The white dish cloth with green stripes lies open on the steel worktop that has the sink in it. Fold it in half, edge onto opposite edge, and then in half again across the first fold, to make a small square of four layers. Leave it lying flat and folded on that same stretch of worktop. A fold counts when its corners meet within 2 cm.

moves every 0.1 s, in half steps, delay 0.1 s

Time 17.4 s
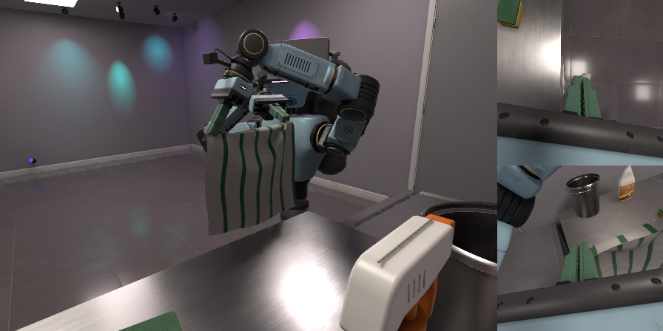C515 R526520451540534415409500458002e460546538 L477523413454585476455501589002e569507437

hold
hold
hold
hold
hold
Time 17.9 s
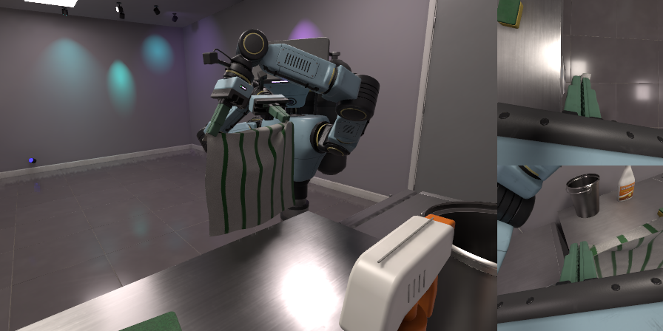C515 R526520451540534415409500458002e460546538 L477523413454585476455501589002e569507437

hold
hold
hold
hold
hold
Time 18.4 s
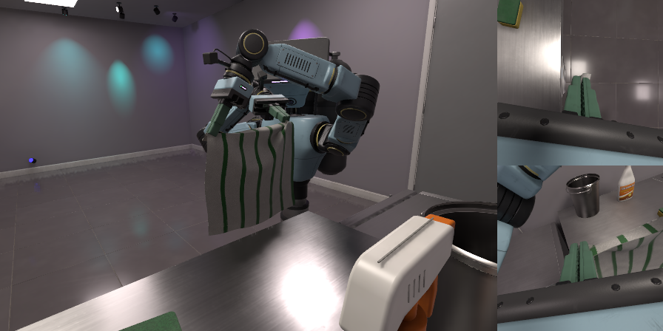C515 R526520451540534415409500458002e460546538 L477523413454585476455501589002e569507437

hold
hold
hold
R505518488 L503516489
R512534476 L509532474501498502500
